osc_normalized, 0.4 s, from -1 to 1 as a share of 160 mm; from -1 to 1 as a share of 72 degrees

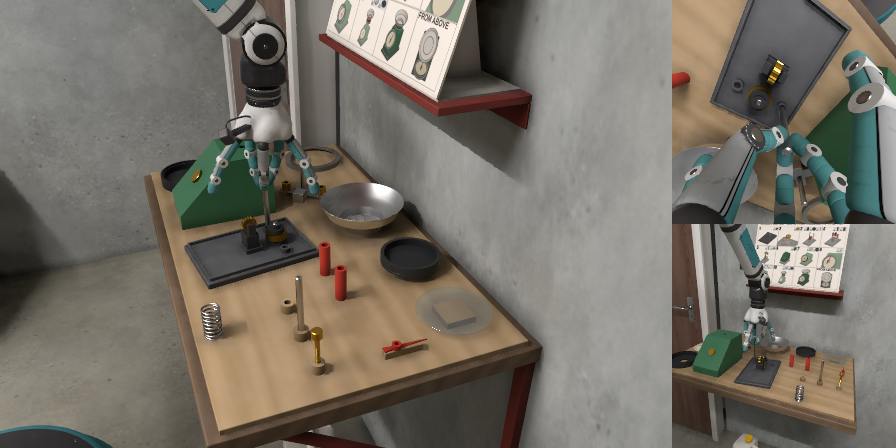R 626 -185 130, -4 4 -100, 48 88 2, 4, tips 0 -8 146, 89 -29 145, 8 9 148, -6 9 146, -89 -29 145. Base. Camera 205 -1087 604, 46 73 -50, 84 -54 -1

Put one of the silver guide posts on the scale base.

[-0.003, -0.001, -0.053, 0.000, 0.000, 0.000, 0.80, 0.006, 0.001, 0.006, 0.000, 0.000, 0.000, -0.006, 0.002, 0.000, -0.006, 0.002, 0.006, 0.000, 0.000, 0.000, 0.000, 0.000, 0.000]
